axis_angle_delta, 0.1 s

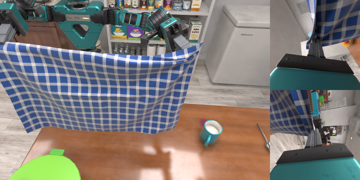R 715 1 501, 95 8 -30, 30 2 95, 2. L 712 569 496, 90 42 -7, -23 35 -91, 3. Camera 1163 449 761, -72 -6 -69, -9 100 1

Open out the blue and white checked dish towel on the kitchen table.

right position: 2.4 0.0 -4.9; rotation: -0.07 0.15 0.99 0.8; gripper: 0.1
left position: 2.4 -0.1 -5.0; rotation: 0.83 -0.15 0.53 0.9; gripper: 0.5
